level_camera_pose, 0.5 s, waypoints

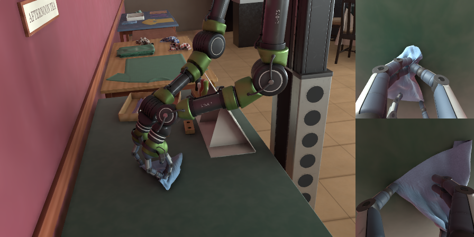R -159 719 1147, 17 99 -2, 98 -17 -10, 70, tips 0 -44 146, 12 43 147, -12 43 147. L -113 691 1001, 7 100 0, -95 7 -31, 0, tips 0 -1 143, 12 -14 146, -12 -18 145. Base. Camera 743, -3 42 90, 100 7 0
R460680537517599498598483490070t500500500i500500500m500500500 L472673500507600500405507469000t500500500i500500500m500500500 B500500500

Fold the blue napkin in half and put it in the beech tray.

R460681536509600499599490490074t500496500 L469673500t500486492i500514495m500508497
